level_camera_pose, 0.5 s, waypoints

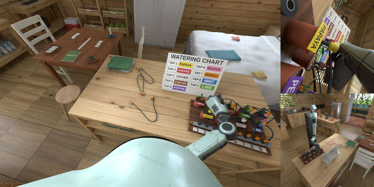R 528 617 423, 77 23 60, -61 -5 79, 0, tips 18 43 128, 25 68 131, 8 54 76, -13 52 67. Base. Camera 1575, 0 79 61, 100 0 0
R632654356577523560439495579000t500500500i500500500m500500500r500500500 B500500500

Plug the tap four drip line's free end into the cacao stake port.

R632656355574527562440485579000t507517492i504480487
